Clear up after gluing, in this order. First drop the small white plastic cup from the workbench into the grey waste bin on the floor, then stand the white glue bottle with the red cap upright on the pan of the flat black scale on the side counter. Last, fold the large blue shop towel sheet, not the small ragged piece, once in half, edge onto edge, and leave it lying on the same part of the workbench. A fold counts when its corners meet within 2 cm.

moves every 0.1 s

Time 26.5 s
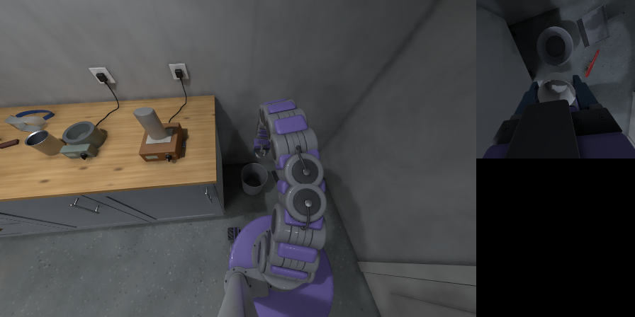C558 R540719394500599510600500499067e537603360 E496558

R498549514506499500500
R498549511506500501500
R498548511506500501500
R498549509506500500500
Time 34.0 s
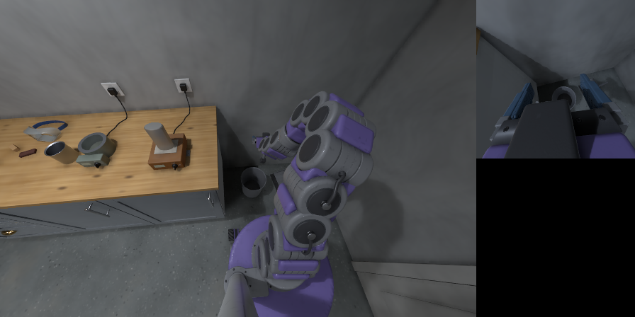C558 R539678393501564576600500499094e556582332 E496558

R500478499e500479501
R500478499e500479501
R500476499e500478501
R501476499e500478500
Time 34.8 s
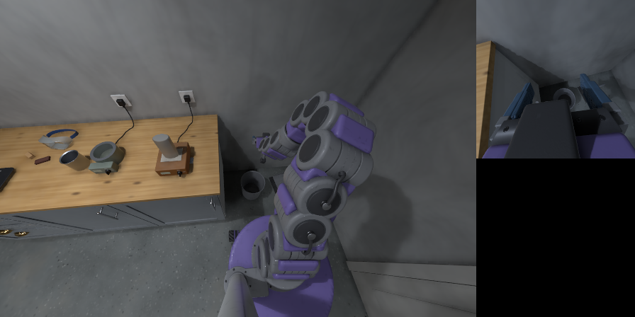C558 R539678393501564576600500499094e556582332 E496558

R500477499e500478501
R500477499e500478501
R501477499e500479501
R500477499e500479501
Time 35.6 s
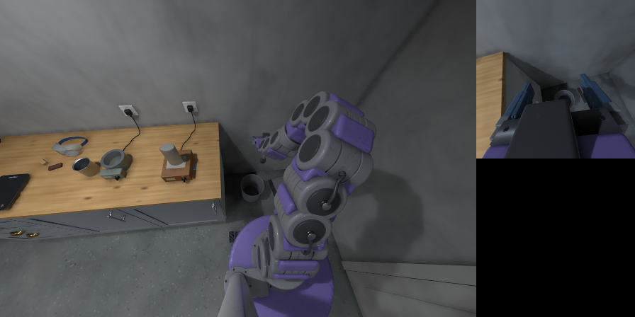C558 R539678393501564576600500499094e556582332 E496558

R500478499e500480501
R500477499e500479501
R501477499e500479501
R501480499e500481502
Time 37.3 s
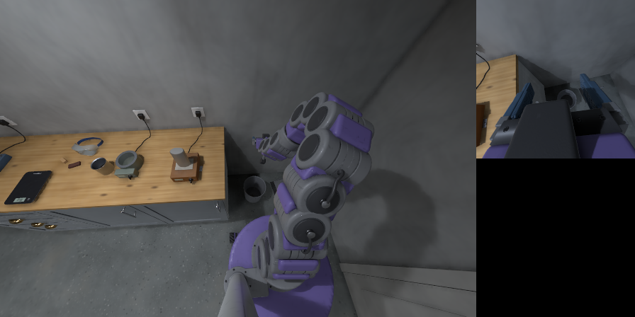C558 R537680393500565576600500499094e553584332 E496558

B464529556
B458533564
B455534570
B453534573
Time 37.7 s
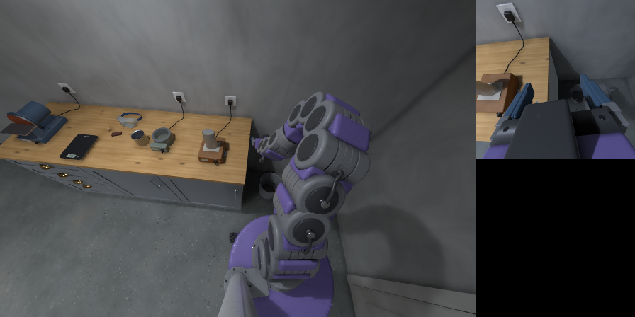C558 R537680393501564576600499499094e554583332 E496558

B453534572
B456532568
B461529561
B467525552
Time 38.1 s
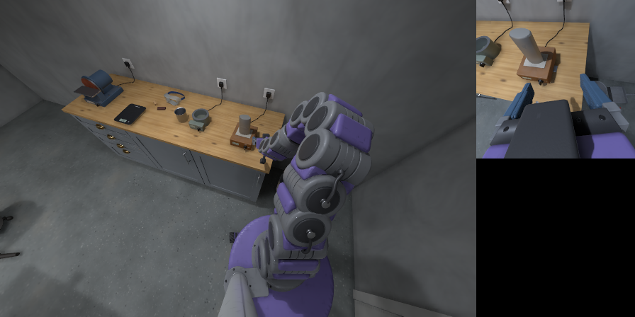C558 R540679394501564577600499499094e555583332 E496558

B474520540
B483514527
B492507513
B499503505
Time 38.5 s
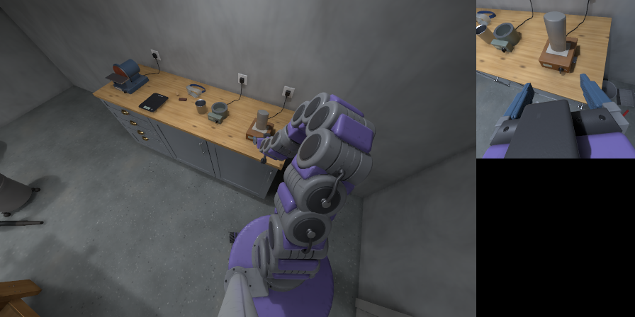C558 R541679394501564577600499499094e561583334 E496558

B503505505
B505509511
B507515517
B508520523
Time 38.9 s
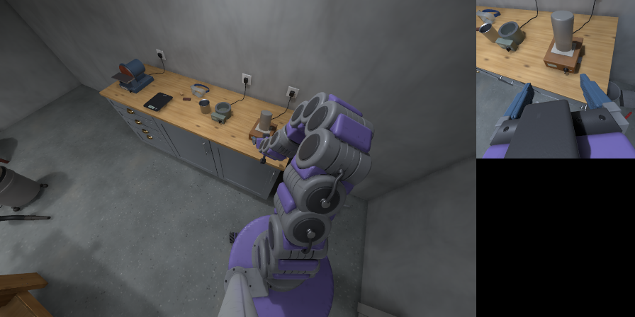C558 R538680394500564576600500499094e554584333 E496558

B509524528
B510527533
B512530538
B514534544
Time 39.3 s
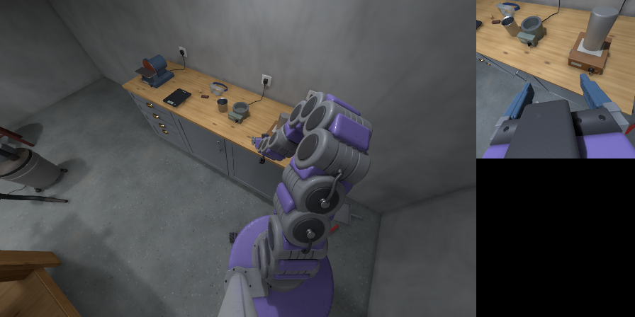C558 R537680393501564576600500499094e554584333 E496558

B515538548
B516542553
B516546557
B517549560
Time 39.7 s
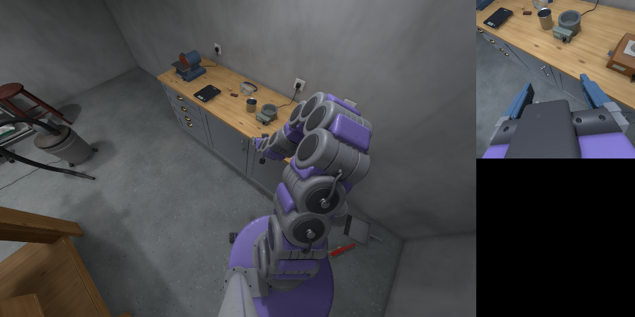C558 R537680393501565576600500499094e553584332 E496558

B519553564
B520555568
B520558571
B521560574
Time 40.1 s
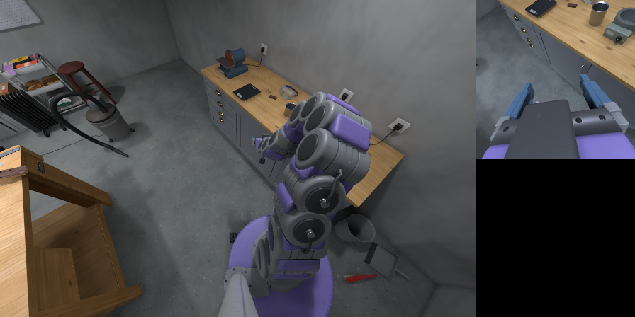C558 R537680393501565576600500499094e547583334 E496558

B522562576
B522564579
B522566581
B523567583
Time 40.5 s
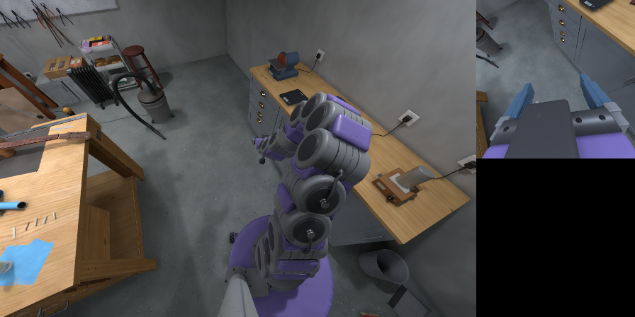C558 R537680393501565576600500499094e553583332 E496558

B523568584
B523569584
B523570584
B523569585
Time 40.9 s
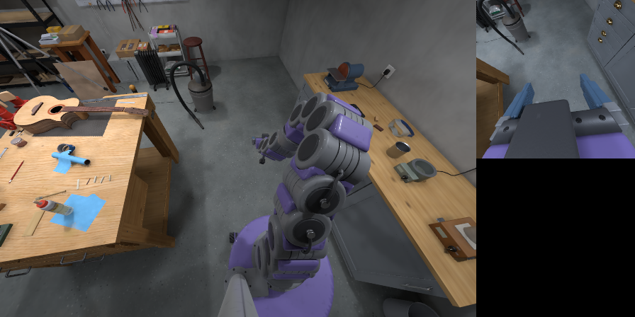C558 R538680393501565576600500499094e554583332 E496558

B523569585
B523568584
B523569584
B523567582
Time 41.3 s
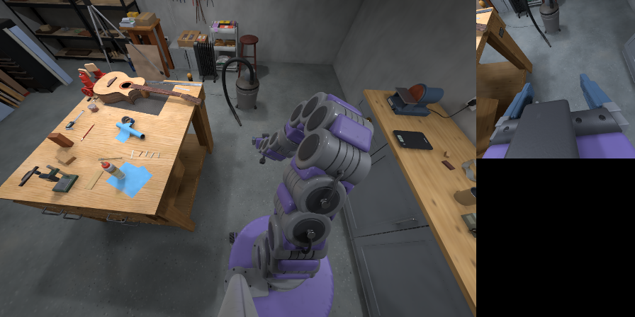C558 R538680393501565576600500499094e548583334 E496558

B523566580
B522563578
B521562576
B520560574
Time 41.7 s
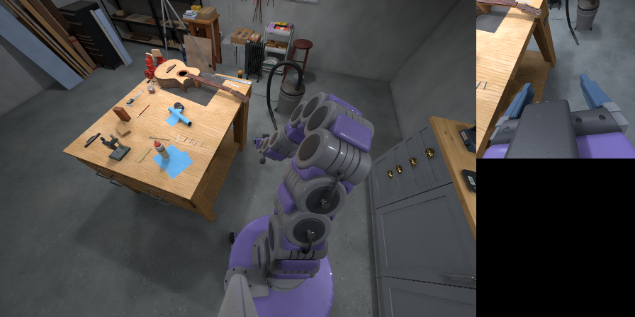C558 R539680393501565576600500499094e556583332 E496558

B520557570
B519554567
B518552564
B518548560
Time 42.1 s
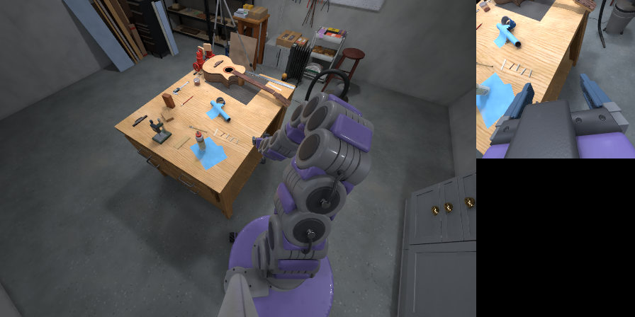C558 R539680393501565576600500499094e556583332 E496558

B517545555
B515541551
B514538547
B513534543
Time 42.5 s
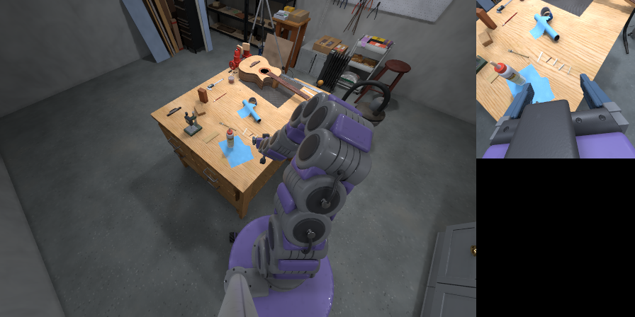C558 R539680393501564576600499499094e557583333 E496558

B511530537
B510526532
B509522527
R502499499 B507517522
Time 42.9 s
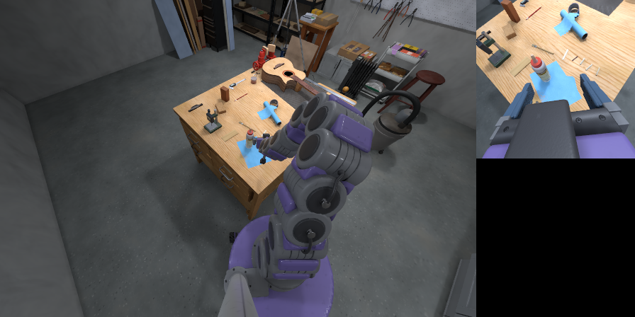C558 R540680393501564576600499499094e558583332 E496558

B505513516
B503508511
B502504506
hold
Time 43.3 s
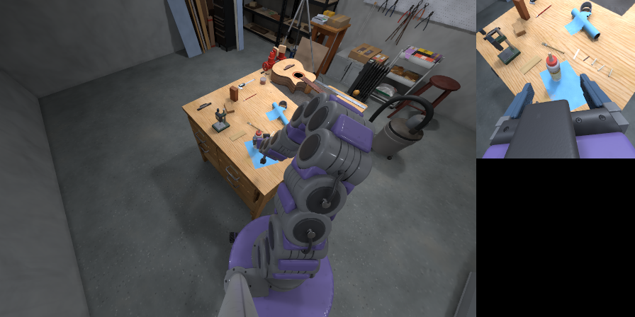C558 R540680393501564576600499499094e558583333 E496558

hold
hold
hold
hold
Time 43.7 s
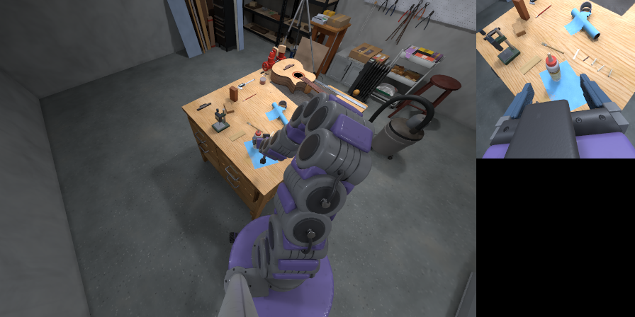C558 R539680393501564576600500499094e557584333 E496558

R499505504
R498512509
R496520515500499500500
R494527519
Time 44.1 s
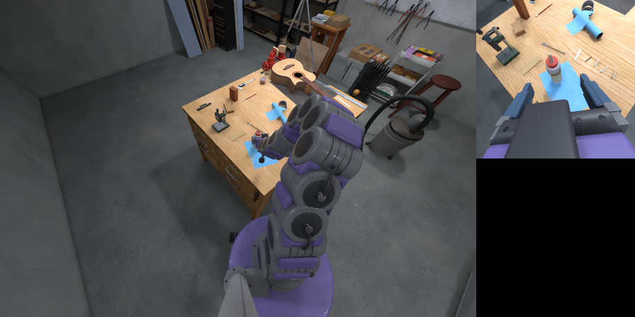C558 R538685398500564577600500500094e555589337 E496558

R494529521500499500500
R494527520
R495521514500499500500
R498513509
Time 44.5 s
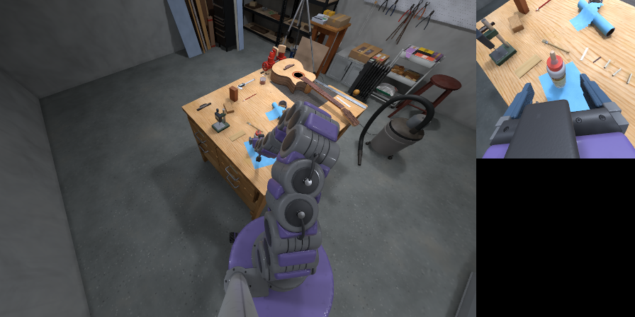C558 R536697407499565576600500501094e552600345 E496558

R500506503
hold
R500498499
hold
R500500500
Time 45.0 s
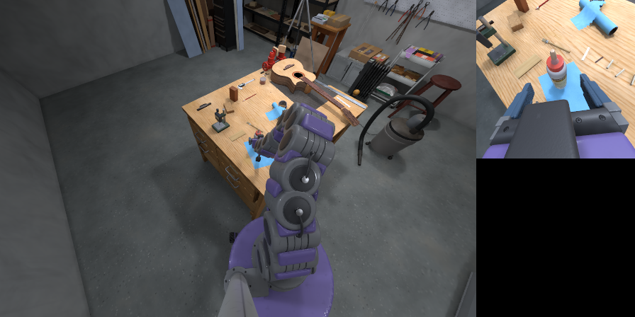C558 R535699408499565576600500501094e551602346 E496558

R500504506
R500509514
R500514520
R500518522
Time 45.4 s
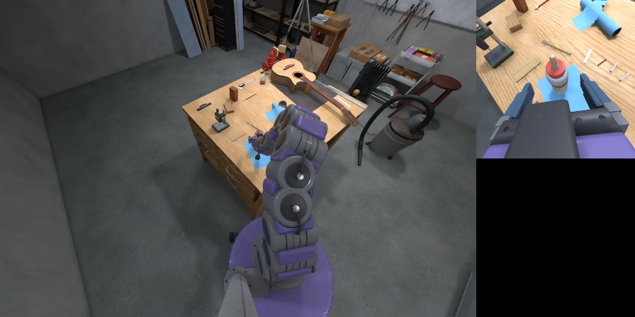C558 R535702413499564577600500501094e549607349 E496558

R500518522
R500516521
R500514516
R499510512
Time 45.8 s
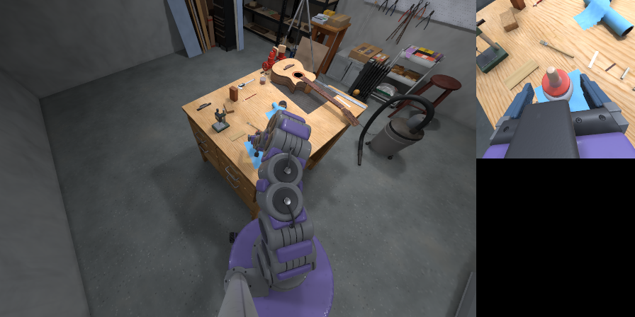C558 R535711424499565576600500501094e545615354 E496558

R500505506
R501501501
hold
R501499499500500500495
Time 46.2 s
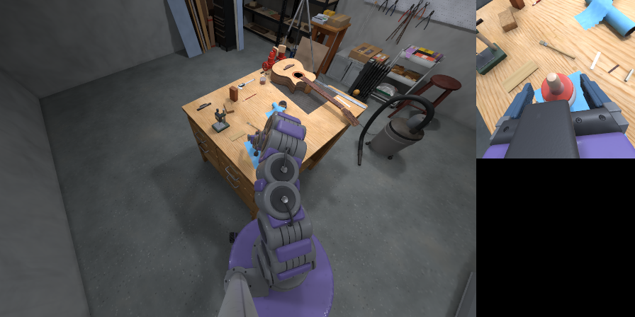C558 R535713426499564576600500501094e543617356 E496558

R501499499
R501499499500500500495
R500498498501500500495
hold
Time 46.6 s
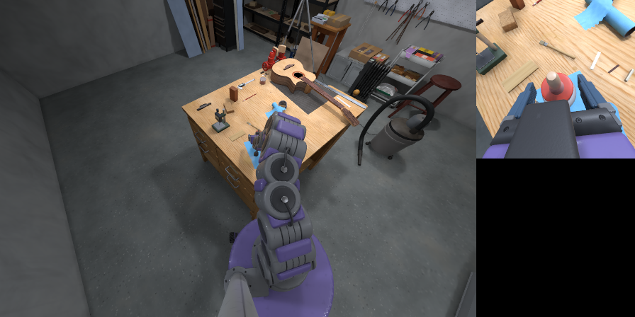C558 R535713426499564577600500501084e543617356 E496558

R501498499500500500495
hold
R501499499500500500495
R500499499
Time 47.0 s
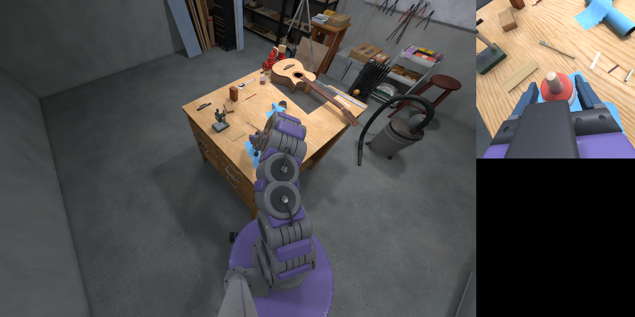C558 R535713426499564577600500501074e543617356 E496558

R500498499500500500495
hold
R501499499500500500495
hold
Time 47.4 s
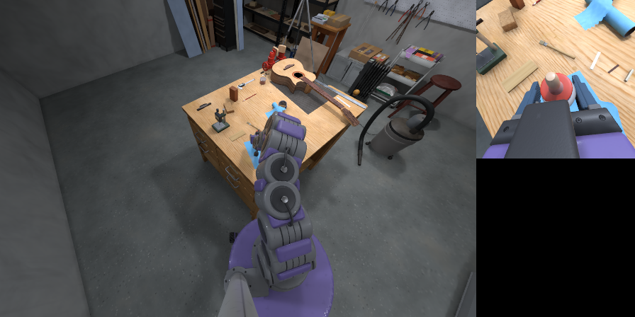C558 R535713426499564577600499501064e543617356 E496558

R500498499500500501495
R500498499
R501498499500500500495
hold
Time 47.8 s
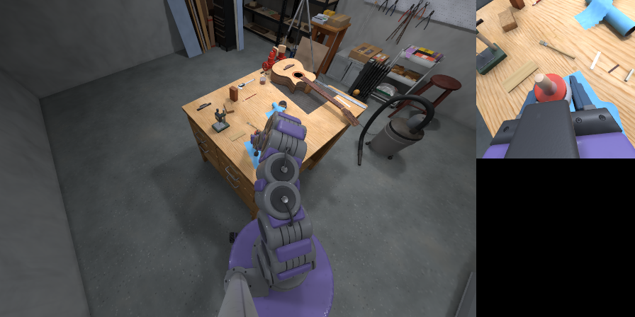C558 R535713426499564576600500501054e544617356 E496558

R500499499500500500495
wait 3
R500499499500500500495
hold
hold
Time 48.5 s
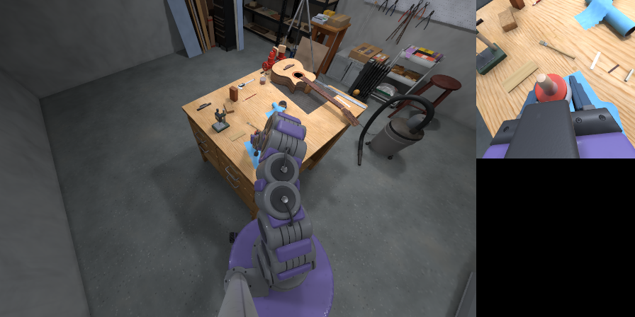C558 R535713426499564576600500501053e543617356 E496558

R500488499
R500476499
R501461499
R502449499501500500500
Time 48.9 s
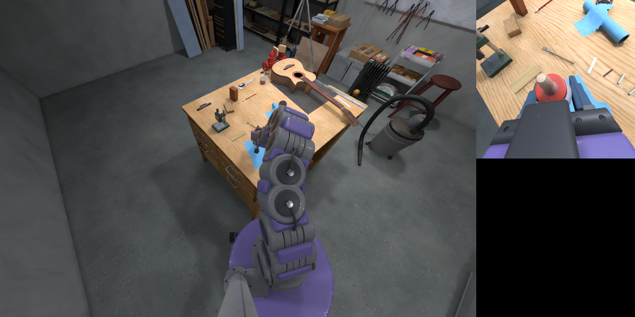C558 R535704425499565576600500501053e545609353 E496558

R502445495
R501448487
R501460472
R501473458
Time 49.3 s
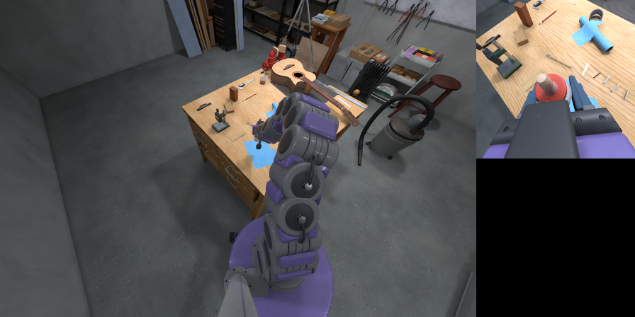C558 R535684419499564577600500501053e548589346 E496558

R502483452e515483474
R502489453
R501492462
R501495474
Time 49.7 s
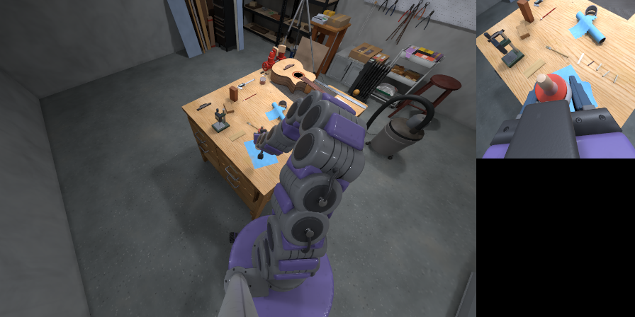C558 R535678398499564577600500501053e553583335 E496558

R501497488
R501498496
hold
hold
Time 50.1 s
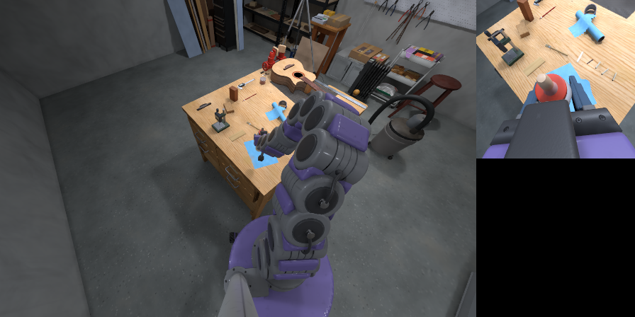C558 R536678397499564577600500501053e554582333 E496558

hold
B500495496
B501487487
B501477478
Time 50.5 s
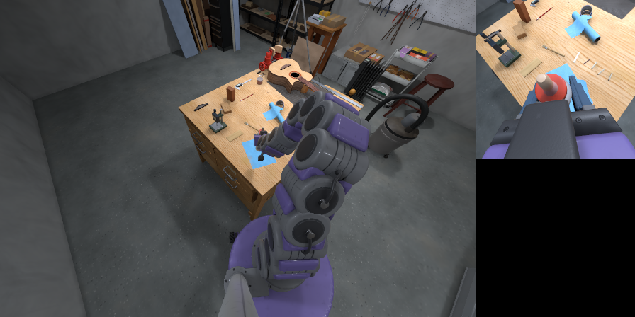C558 R537677397500564577600499501053e556582334 E496558

B501468470
B501460462
B501453455
B500447448
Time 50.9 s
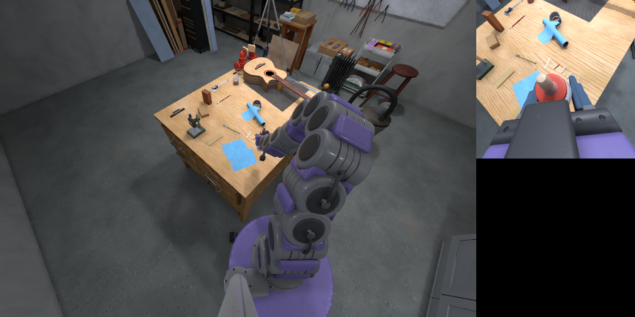C558 R539677397499564577600500501053e560582333 E496558

B500442443
B500438438
B499435435
R499498498 B499432433
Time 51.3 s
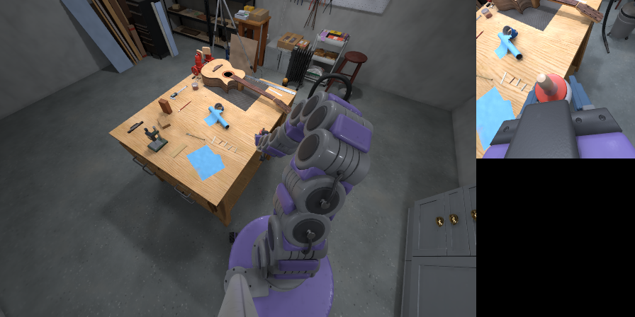C558 R538678396499564577600500501053e552582333 E496558

B499431433
B499431433
B500433435
B500437439
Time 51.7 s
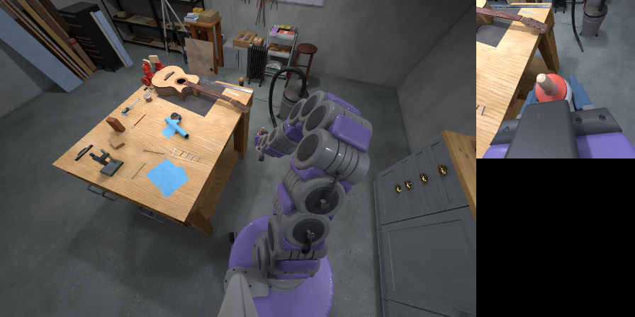C558 R536678396499564577600500501053e549582333 E496558

B500441443
B500447448
B500453453
B500461461
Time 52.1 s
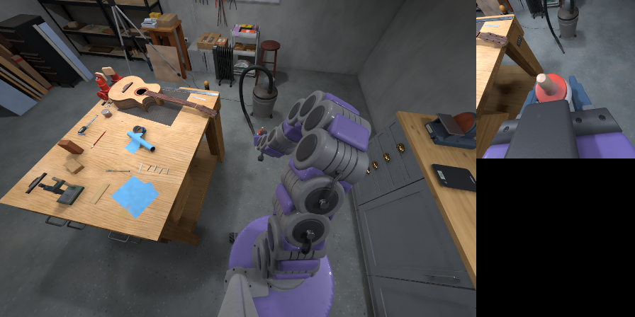C558 R534678396499564577600500501053e548582333 E496558

B501469469
B501477477
B500486486
B500494494
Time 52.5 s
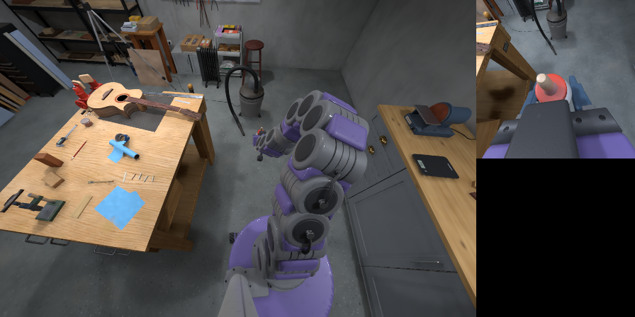C558 R533678396499564577600500502053e549582333 E496558

B503497495
B508494490
B514489482
B519484475
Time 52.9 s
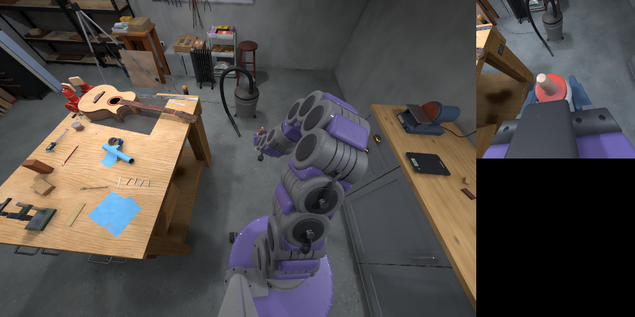C558 R537678397499564577600499501053e554582333 E496558

B524479467
B528475460
B532472454
B537469448
